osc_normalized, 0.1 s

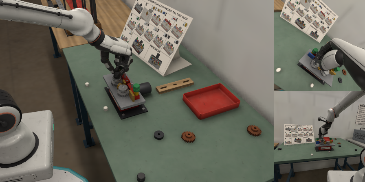R 470 210 132, -1 1 -100, 95 33 0, 1, tips 32 60 173, 33 78 177, 9 87 179, -14 61 79, -31 60 72. Base. Camera 358 -676 755, 17 75 -64, 98 -22 0

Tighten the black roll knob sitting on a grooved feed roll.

[0.005, 0.000, 0.001, 0.011, -0.005, -0.111, 0.99, 0.000, 0.000, 0.000, -0.002, -0.007, 0.000, 0.000, 0.000, 0.000, 0.000, 0.000, 0.000, 0.000, 0.000, 0.000, 0.000, 0.000, 0.000]
